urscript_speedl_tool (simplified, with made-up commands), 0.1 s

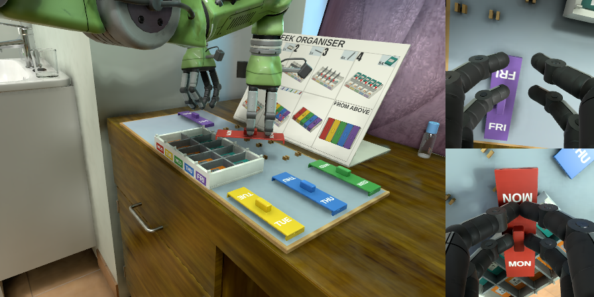R 86 216 627, 1 100 -1, -11 -1 -99, 0, tips 18 -6 146, 18 7 146, -18 11 147, -18 -14 147. L -47 231 863, 12 98 -18, -69 -4 -72, 20, tips 18 18 147, 18 -18 147, -18 -18 147, -18 17 147. Base. Camera 309, 2 39 92, 100 -4 0

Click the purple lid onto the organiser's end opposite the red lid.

right: speedl(in_tool([-0.200, -0.168, 0.003, 0.04, 0.03, -1.13]), a=5)
right: rq_move(255)
right: set_thumb([0.000, 0.000, 0.000])
right: set_index([0.000, 0.000, 0.000])
right: set_middle([0.000, 0.000, 0.000])
right: set_ring([0.000, 0.000, 0.000])
left: speedl(in_tool([-0.034, -0.017, -0.001, -0.04, 0.09, 0.15]), a=5)
left: rq_move(214)
left: set_thumb([0.000, 0.000, 0.000])
left: set_index([0.000, 0.000, 0.000])
left: set_middle([0.000, 0.000, 0.000])
left: set_ring([0.000, 0.000, 0.000])
set_base([0.000, 0.000, 0.00])
